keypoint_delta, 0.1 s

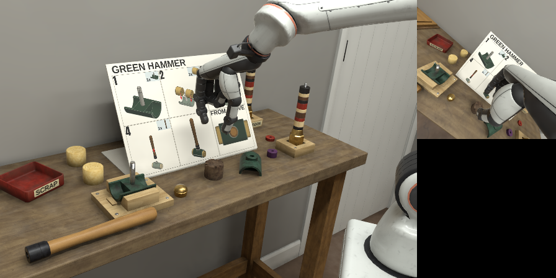R 45 385 977, 0 100 1, -70 0 72, 30, tips 21 31 176, 22 102 178, 9 62 105, -14 57 94, -30 55 85. Base. Camera 561, 3 41 91, 100 -7 0

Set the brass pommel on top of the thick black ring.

R469527476501499496496499503t500500500i500500500m500500500l500500500 B500500500
